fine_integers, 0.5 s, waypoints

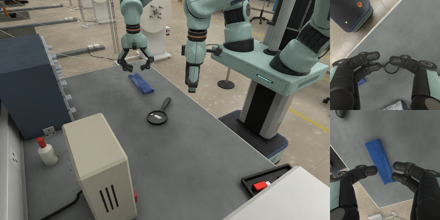R 704 -203 94, 0 0 -100, 89 -45 0, 34, tips 0 -29 159, 15 28 160, -15 27 160. L 627 118 143, 1 0 -100, 61 79 0, 20, tips 0 22 159, 15 -21 161, -15 -21 160. Camera 1046 613 532, -41 -67 -61, -85 52 1
70449,-20317,9429,26775,16432,21,3443,0,-2929,15863,1517,2784,16012,-1517,2746,16013,62670,11846,14337,10129,29686,32,2038,0,2188,15872,1517,-2085,16056,-1517,-2113,16018

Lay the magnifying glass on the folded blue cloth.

68494,-2371,7174,29491,10965,33,3760,0,-3025,15862,1517,2912,16006,-1517,2862,16007,57221,25019,19403,10150,29700,18,2026,0,2180,15873,1517,-2074,16064,-1517,-2095,16005
